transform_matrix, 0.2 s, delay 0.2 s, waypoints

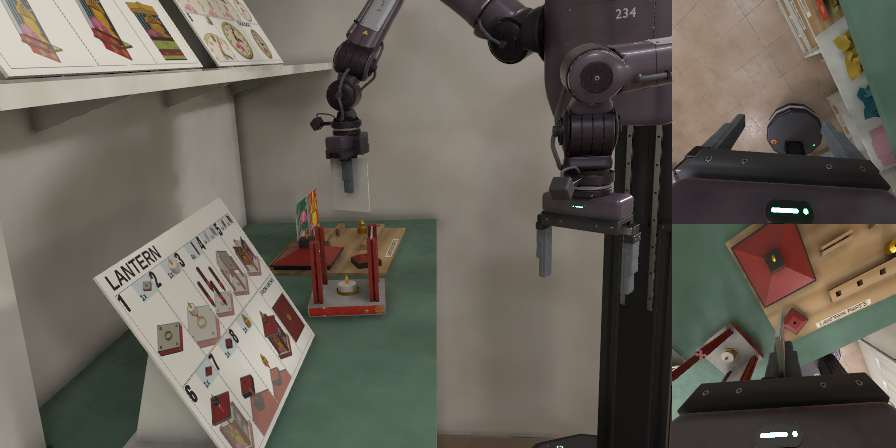R 347 -491 201, 0 0 -100, -98 -22 0, 2. L 503 143 160, 0 0 -100, 0 -100 0, 110. Base. Camera 1336 541 479, -65 -72 -25, -73 68 -7
right matrix: 0.217 -0.976 -0.003 0.347 -0.976 -0.217 0.003 -0.491 -0.004 0.002 -1.000 0.201; gripper: 0.002
left matrix: 1.000 0.000 -0.002 0.503 0.000 -1.000 0.001 0.143 -0.002 -0.001 -1.000 0.160; gripper: 0.110
base: 0.000 0.000 0.000

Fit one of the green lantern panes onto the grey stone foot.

right matrix: 0.501 -0.865 -0.001 0.419 -0.865 -0.501 0.012 -0.424 -0.011 -0.005 -1.000 0.220; gripper: 0.000
left matrix: 1.000 0.000 -0.001 0.503 0.000 -1.000 -0.001 0.143 -0.001 0.001 -1.000 0.160
base: 0.000 0.000 0.001
